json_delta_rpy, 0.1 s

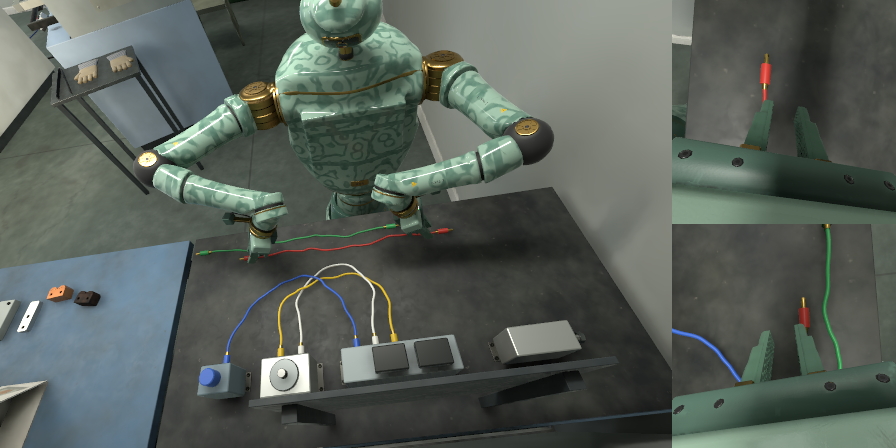R 384 -342 66, 8 -51 -85, -99 -14 -1, 26. L 384 160 67, 8 51 -86, 99 -13 2, 26. Base. Camera 825 -45 809, -56 -5 -83, 9 99 -12

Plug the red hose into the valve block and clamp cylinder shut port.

{"right": {"position": {"x": -6.4, "y": 1.7, "z": -1.0}, "rotation": {"roll": 0.0, "pitch": 0.1, "yaw": -2.1}}, "left": {"position": {"x": -5.0, "y": 4.3, "z": -0.9}, "rotation": {"roll": 0.4, "pitch": 0.2, "yaw": 1.4}}}
